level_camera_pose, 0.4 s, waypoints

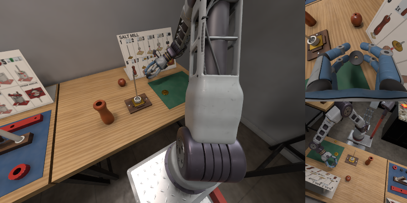R -32 407 606, -76 63 -19, -14 12 98, 22, tips 18 -21 145, 18 17 144, -18 26 146, -18 -26 146. Camera 483, 0 76 65, 100 0 0
R492602401424563481486512598022t500500500i500500500m500500500r500500500

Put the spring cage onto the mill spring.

R489568378426559469465505593022m500492497r500508497
